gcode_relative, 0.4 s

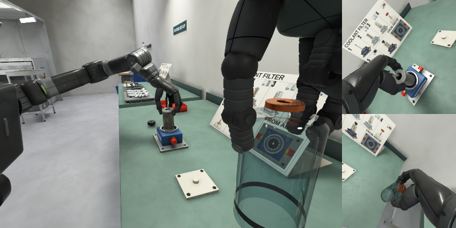R 561 -419 1125, 0 0 -100, 100 1 0, 50, tips 15 13 124, 24 78 126, 7 78 125, -10 43 56, -22 42 51. L 607 91 983, 0 0 -100, -91 42 0, 36, tips 14 -19 124, 24 -70 126, 7 -69 125, -10 -43 56, -22 -42 51. Camera 440 -517 1183, 27 91 -32, 96 -29 -3

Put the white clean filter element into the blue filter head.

T1 G91 G1 X0.0 Y0.0 Z0.0 A0.0 B0.0 C0.0 S35.0
T2 G91 G1 X-0.7 Y0.5 Z-5.7 A0.0 B0.0 C0.0 S21.0
T2 M100 (thumb) 1.4 0.0 -0.1
